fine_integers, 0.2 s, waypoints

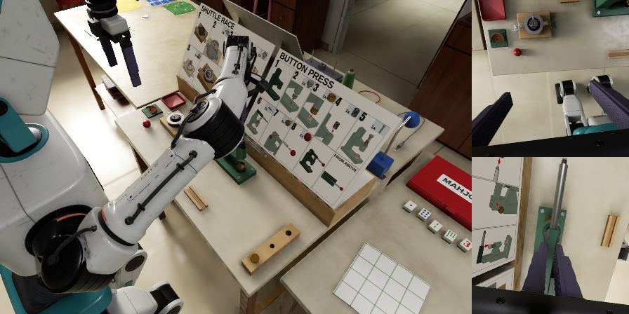R 562 -63 203, 0 0 -100, -100 8 0, 12. L 379 225 343, 0 0 -100, 0 -100 0, 128. Base. Camera 107 -556 833, 44 49 -75, 74 -67 0
56244,-6280,20311,21343,-23014,-19,1157,37884,22488,34315,31413,20,8,12800,0,0,0

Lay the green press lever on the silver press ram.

56243,-6280,20311,21345,-23016,-14,3957,37864,22495,34323,31412,20,11,12800,6,0,-1
